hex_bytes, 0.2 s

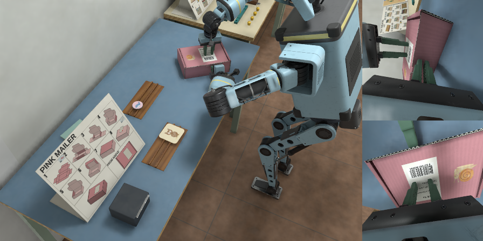R 145 1150 1434, -1 100 6, -97 0 -22, 28. L 166 1183 1338, -22 36 91, 8 93 -35, 6. Base. Camera 2041, 0 77 64, 100 0 0

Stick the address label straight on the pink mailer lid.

8317F97FF800800800BEE800800800800800800ED1800800800
